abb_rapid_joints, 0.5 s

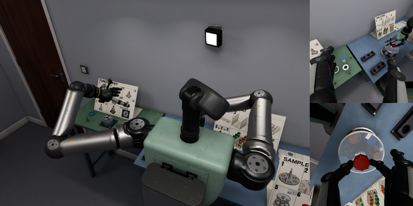R joints 105 2 -108 112 -69 8 157, 383 51 164, 1 0 -100, 75 67 1, 35, tips 0 -27 144, 23 77 145, 0 26 146, -23 86 142. L joints 97 132 -63 121 -66 47 157, 319 500 452, 70 -46 -54, -58 -81 -6, 126, tips 0 76 145, 23 -74 147, 0 -74 147, -23 -74 147. Torso joints 834. Base. Camera -459 -132 1092, 72 39 -57, 45 -89 -4
T_ROB_R: MoveAbsJ [105.4,2.0,-107.6,111.6,-68.5,7.5,157.1], vmax, fine, tool0;
T_ROB_R: g_MoveTo 35.3;
T_ROB_R: Set_thumb [0.0,-27.2,144.3];
T_ROB_R: Set_index [23.0,77.0,145.3];
T_ROB_R: Set_middle [0.0,25.8,146.5];
T_ROB_R: Set_ring [-23.0,86.4,141.7];
T_ROB_L: MoveAbsJ [96.7,131.6,-62.9,120.6,-65.9,46.6,156.9], vmax, fine, tool0;
T_ROB_L: g_MoveTo 126.1;
T_ROB_L: Set_thumb [0.0,75.7,144.9];
T_ROB_L: Set_index [23.0,-74.1,146.5];
T_ROB_L: Set_middle [0.0,-74.1,146.5];
T_ROB_L: Set_ring [-23.0,-74.1,146.5];
Set_torso [833.6];
Set_base [0.0,0.0,0.0];

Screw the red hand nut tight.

T_ROB_R: MoveAbsJ [107.4,1.4,-109.6,111.6,-65.8,8.9,132.1], vmax, fine, tool0;
T_ROB_R: g_MoveTo 39.9;
T_ROB_R: Set_thumb [0.0,-29.7,144.6];
T_ROB_R: Set_index [23.0,78.4,145.2];
T_ROB_R: Set_middle [0.0,28.7,146.5];
T_ROB_R: Set_ring [-23.0,85.5,142.6];
T_ROB_L: MoveAbsJ [96.6,131.6,-62.8,120.6,-65.9,46.7,156.9], vmax, fine, tool0;
Set_base [0.1,0.0,0.0];
